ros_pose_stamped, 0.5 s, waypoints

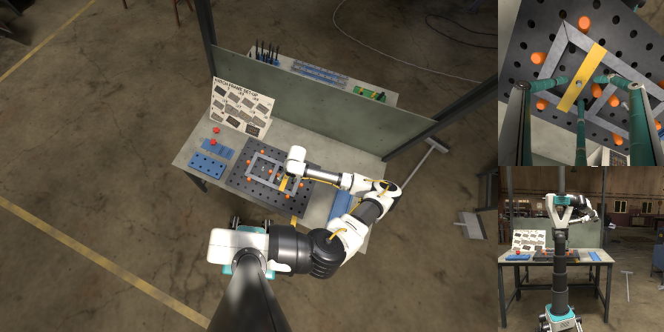R 419 -176 919, -1 0 -100, 30 95 0, 58, tips 0 -36 200, 31 18 200, -31 18 200. Base. Camera 30 -2 2041, 36 4 -93, 11 -99 0
pose: {position: {x: 0.4195, y: -0.1764, z: 0.9186}, orientation: {x: -0.154, y: -0.988, z: 0.000, w: 0.006}}
gripper: {position: 0.0582}
thumb: {thumb_x: 0.0000, thumb_y: -0.0357, thumb_z: 0.1998}
index: {index_x: 0.0306, index_y: 0.0176, index_z: 0.1997}
middle: {middle_x: -0.0308, middle_y: 0.0177, middle_z: 0.1998}
base: {forward: 0.0000, left: 0.0000, turn_left: 0.000}

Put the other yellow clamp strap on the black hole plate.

pose: {position: {x: 0.3643, y: -0.3331, z: 0.9442}, orientation: {x: -0.124, y: -0.992, z: 0.001, w: 0.005}}
gripper: {position: 0.0585}
thumb: {thumb_x: 0.0000, thumb_y: -0.0353, thumb_z: 0.1998}
index: {index_x: 0.0308, index_y: 0.0173, index_z: 0.1997}
middle: {middle_x: -0.0306, middle_y: 0.0182, middle_z: 0.1998}
base: {forward: 0.0001, left: 0.0000, turn_left: 0.000}
